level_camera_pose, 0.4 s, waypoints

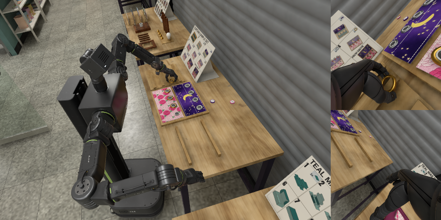R -11 867 441, 0 100 0, 85 0 53, 81, tips 13 -10 103, 18 89 104, 3 89 105, -11 90 102, -24 88 86. L -86 1060 1405, 3 100 0, -100 3 -2, 42, tips 13 -12 104, 20 -66 106, 5 -66 105, -8 -34 52, -18 -33 48. Base. Camera 1065, -9 70 71, 99 13 0
R497717360500600500585500553081t500500500i500500500m500500500r500500500l500500500 L478765601503600500400503498042t500500500i500500500m500500500r500500500l500500500 B500500500

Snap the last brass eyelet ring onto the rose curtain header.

L478761601503600500400503498027t500497500i500501500m500502500
